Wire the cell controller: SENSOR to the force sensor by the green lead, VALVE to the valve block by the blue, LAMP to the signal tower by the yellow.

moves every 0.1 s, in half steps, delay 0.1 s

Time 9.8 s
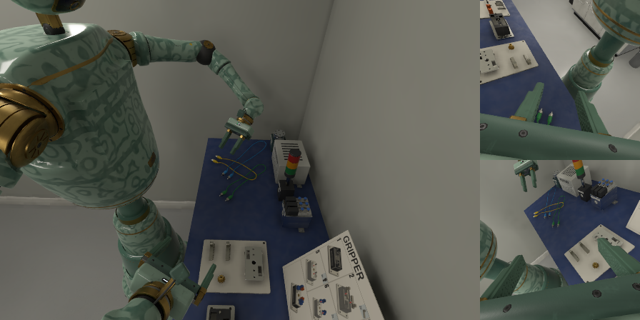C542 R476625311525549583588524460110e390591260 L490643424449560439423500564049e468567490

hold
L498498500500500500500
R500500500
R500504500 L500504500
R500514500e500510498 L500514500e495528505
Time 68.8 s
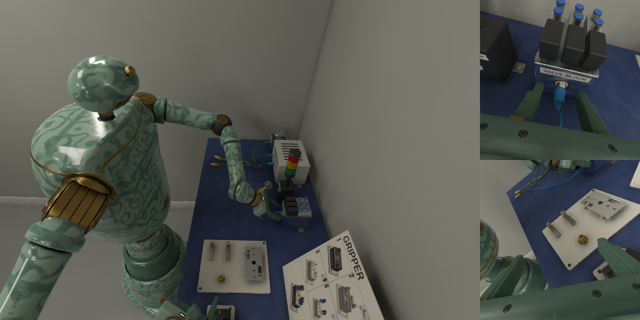C542 R476677311525549583588524460110e391640259 L547697390578562499498501400050e485626451

L462466512500492500500
L458468525500482500500e503482516
L461480539500472500500
L468492552500466500500
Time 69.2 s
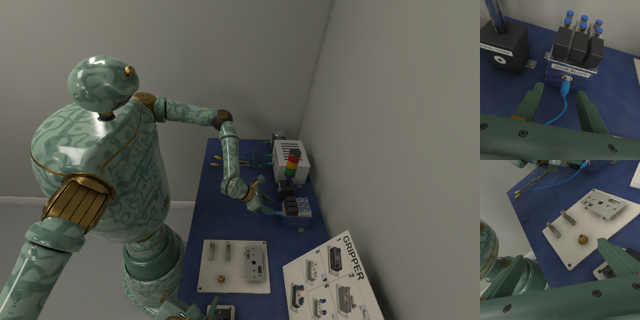C542 R476677311525549583588524460110e391640259 L540691393578562505506500400050e486623454

L473500555500462500500
L473502555502460500500
L471500557502460500500
L469500558500460500500
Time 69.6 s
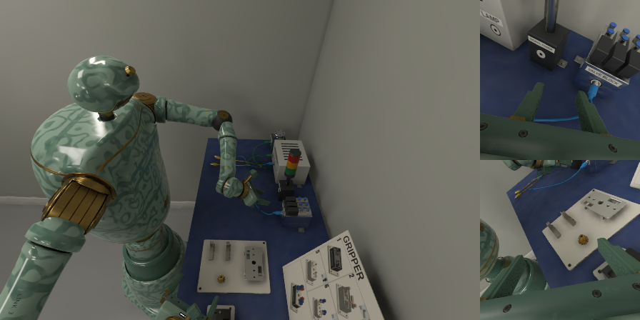C542 R476677311525549583588524460110e391640259 L533690406573562529536501407050e485626456

L469502556500460500500
L469502556500462500500e498502502
L469500556500462500500
L469500556502460500500
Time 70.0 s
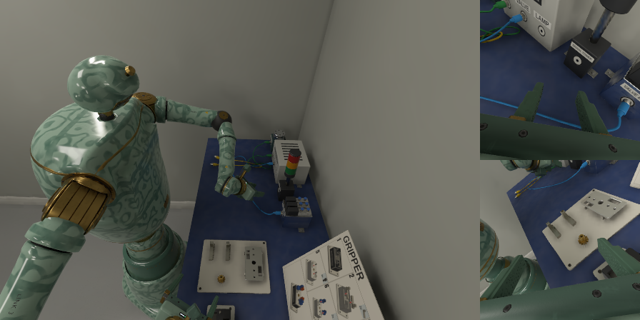C542 R476677311525549583588524460110e391640259 L526690418563562547560500420050e485626458

L468500554502460502500
L468500554500460500500
L466500554500460500500
L466500554500460500500
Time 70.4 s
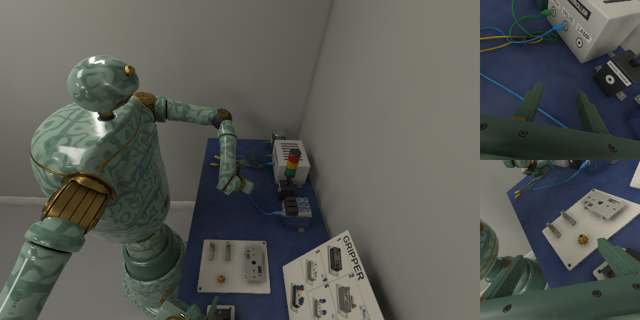C542 R476677311525549583588524460110e391640259 L519690429547562563580500440050e485624459

L466500552500460500500
L466500552500460502500
L466500552500460502500
L466500550500460500500
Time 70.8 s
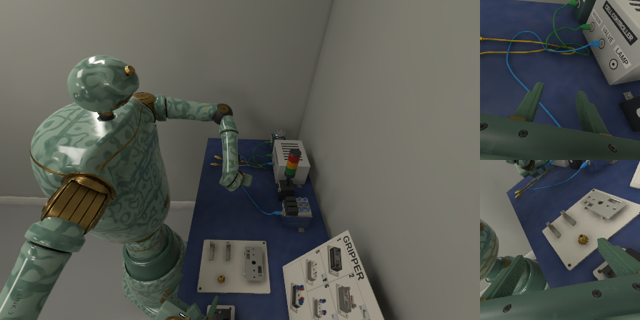C542 R476677311525549583588524460110e391640259 L512691440527562574594500465050e486619461

L466500550500460500500
L466500550500460500500
L466500550500460500500
L466498550500460500500
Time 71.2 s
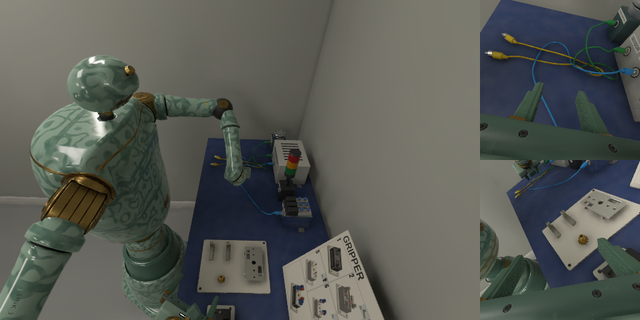C542 R476677311525549583588524460110e391640259 L505691451505562578600500494050e486615465

L465500548500462500500
L465500546500462500500
L467500546500462502500
L467500546498462502500
